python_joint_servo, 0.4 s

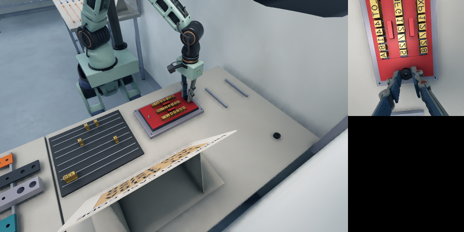R joints -25 27 7 104 -4 49 -64, 445 245 56, 1 0 -100, -99 -15 -1, 25. Torso joints 313. Base. Camera 920 -140 618, -54 36 -76, 54 84 1
arm.servo_j([-0.434, 0.465, 0.126, 1.813, -0.076, 0.861, -1.124])
arm.gripper.move(0.025)
torso.move(0.313)
base.move(0.000, 0.000, 0.000)

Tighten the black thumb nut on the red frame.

arm.servo_j([-0.581, 0.465, -0.061, 1.817, 0.037, 0.855, -0.317])
arm.gripper.move(0.000)
